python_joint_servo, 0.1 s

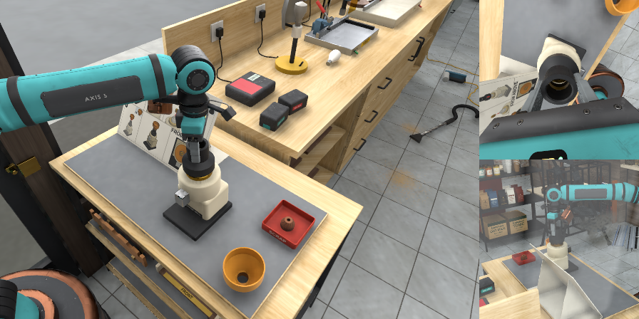R joints 41 6 81 0 92 -154, 562 -431 265, 0 -1 -100, -92 -40 1, 57. Camera 60 -781 807, 66 30 -69, 45 -89 4
arm.servo_j([0.709, 0.111, 1.422, -0.007, 1.603, -2.690])
arm.gripper.move(0.057)

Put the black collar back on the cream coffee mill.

arm.servo_j([0.710, 0.109, 1.451, -0.006, 1.576, -2.691])
arm.gripper.move(0.048)
